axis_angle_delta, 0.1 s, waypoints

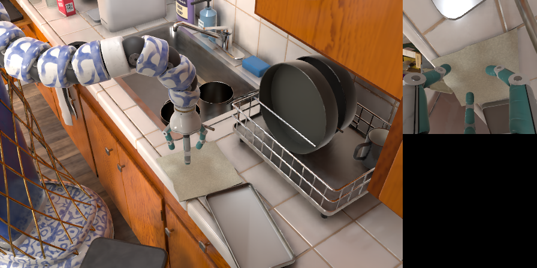R 724 -175 55, 1 -4 -100, 97 -24 3, 72, tips 0 -48 146, 36 21 147, -36 21 147. Camera 949 -1081 964, -14 73 -67, 98 19 0

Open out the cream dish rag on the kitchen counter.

position: -0.8 0.9 -0.3; rotation: -0.01 0.01 1.00 8.0; gripper: 5.4; thumb: 0.0 0.8 0.0; index: -0.7 -0.4 -0.1; middle: 0.7 -0.4 -0.1
